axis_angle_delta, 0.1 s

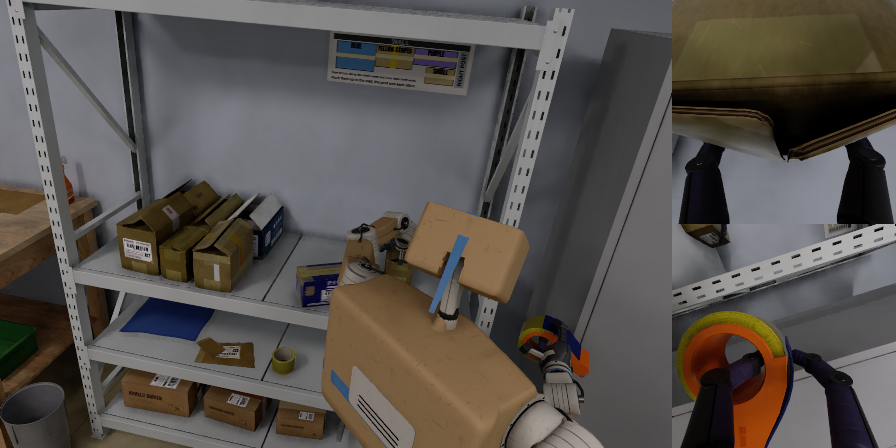R 446 17 246, 75 66 7, 16 -29 94, 20, tips 0 -24 146, 0 13 146. L 552 710 92, 46 54 -71, -76 65 0, 126, tips 0 74 146, 0 -73 147. Base. Camera -600 -496 976, 52 74 -43, 84 -54 7

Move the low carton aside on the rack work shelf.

right position: 0.0 0.0 0.1; rotation: 0.46 -0.89 0.00 0.1; gripper: 0.5; thumb: 0.0 2.9 -1.3; index: 0.0 -3.6 -2.1
left position: 0.0 0.0 0.1; rotation: 0.89 -0.38 0.25 0.3; gripper: 12.1; thumb: 0.0 -0.5 0.0; index: 0.0 0.4 0.0
base: 0.0 0.0 0.0
